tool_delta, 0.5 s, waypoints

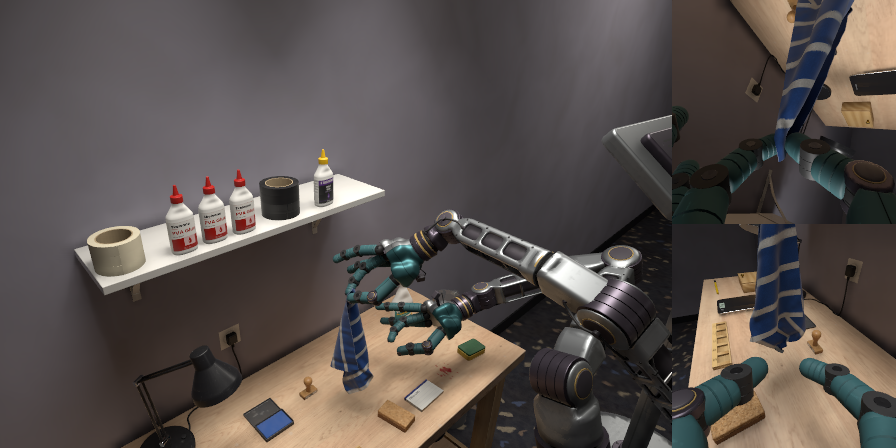R 208 1002 1207, -89 31 -35, -36 1 93, 38, tips 0 -35 232, 37 164 207, 0 31 234, -37 164 207. L 50 749 1133, -77 64 5, 16 27 -95, 0, tips 0 16 233, 37 -125 232, 0 -10 236, -37 -124 232. Camera 2103, 0 42 91, 100 1 0

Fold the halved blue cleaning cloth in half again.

R500500500501500499501t500500500i500500500m500500500r500500500 L500500500t500491496i500500500m500515493r500499500
